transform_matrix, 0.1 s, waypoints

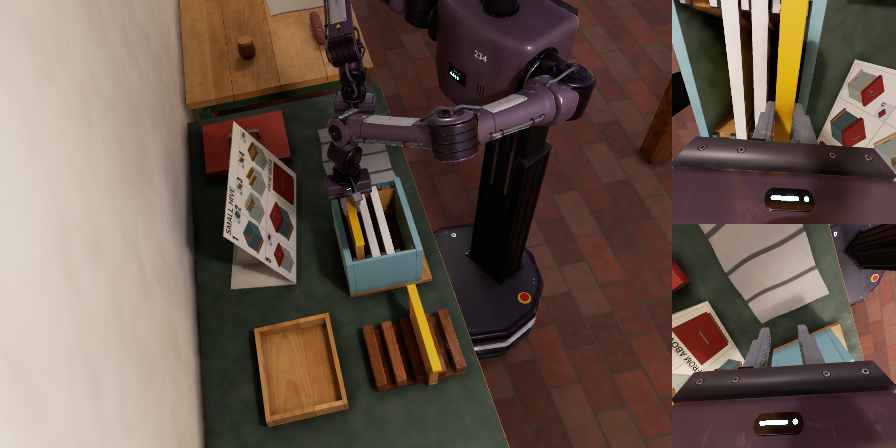R 280 -281 243, -1 0 -100, -67 74 0, 35. L 471 -63 239, 0 0 -100, 89 -45 0, 22. Base. Camera 1013 791 1519, -30 -52 -80, -80 60 -9
right matrix: -0.743 -0.670 -0.007 0.280 -0.670 0.743 0.000 -0.281 0.005 0.004 -1.000 0.243; gripper: 0.035
left matrix: 0.448 0.894 0.002 0.471 0.894 -0.448 0.002 -0.063 0.003 0.001 -1.000 0.239; gripper: 0.022
base: 0.000 0.000 0.000

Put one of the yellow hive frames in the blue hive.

right matrix: -0.739 -0.674 0.000 0.280 -0.674 0.739 -0.002 -0.281 0.001 -0.002 -1.000 0.242
left matrix: 0.451 0.893 0.002 0.471 0.893 -0.451 0.005 -0.063 0.005 0.000 -1.000 0.180; gripper: 0.001
base: 0.000 0.000 0.001
